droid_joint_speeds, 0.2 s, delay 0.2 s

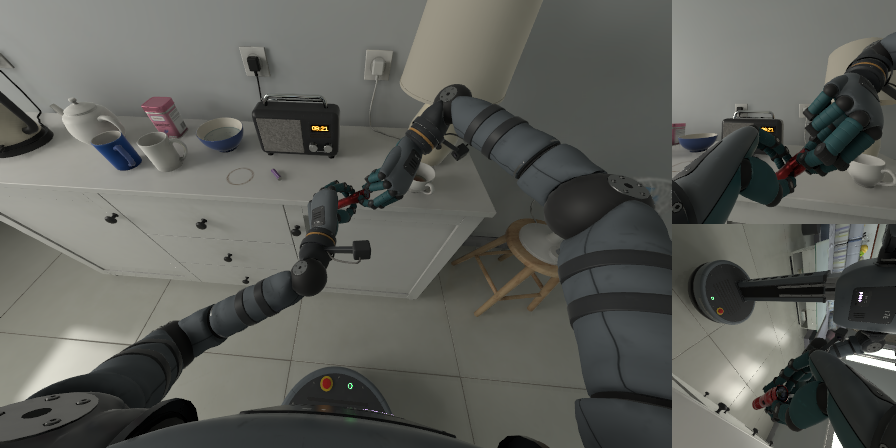R joints 90 23 -88 52 -44 96 17, 491 -32 114, 20 69 -69, -98 7 -20, 18, tips 15 31 124, 23 64 125, 6 63 125, -10 42 56, -22 41 51. L joints 23 25 -56 120 -41 -61 104, 494 3 87, 72 -47 -51, -69 -40 -60, 16, tips 15 -31 124, 23 -62 126, 6 -61 125, -10 -43 56, -22 -41 51. Torso joints 634. Camera 130 6 467, 61 5 -79, 8 -100 0

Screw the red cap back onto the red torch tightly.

[-0.40, 0.51, 0.15, 0.56, 0.63, -0.87, 1.24, 0.96, 0.000, 0.000, 0.000, 0.000, 0.000, 0.000, 0.000, 0.000, 0.000, 0.000, 0.000, 0.000, 0.000, 0.000, 0.000, -0.11, -0.49, -0.14, -0.77, -1.31, -0.43, 0.87, 0.99, 0.000, 0.000, 0.000, 0.000, 0.000, 0.000, 0.000, 0.000, 0.000, 0.000, 0.000, 0.000, 0.000, 0.000, 0.000, 0.001]
